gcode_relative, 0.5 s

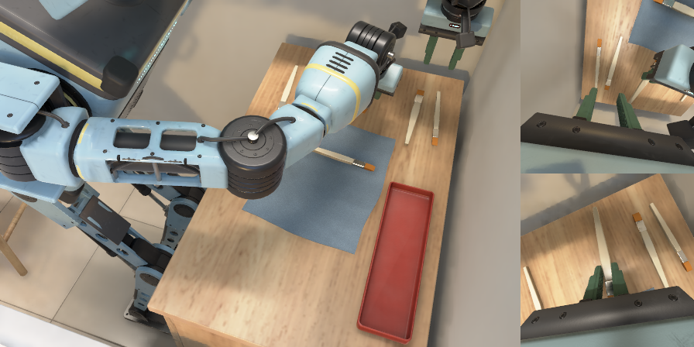R 551 193 57, 12 46 -88, 97 -24 0, 16. L 663 198 163, 1 14 -99, -100 8 0, 36. Base. Camera 537 -609 771, -17 58 -79, 96 27 -1

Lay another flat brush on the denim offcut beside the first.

T1 G91 G1 X-14.6 Y-24.1 Z-0.8 A0.0 B0.1 C-16.7 S1.0
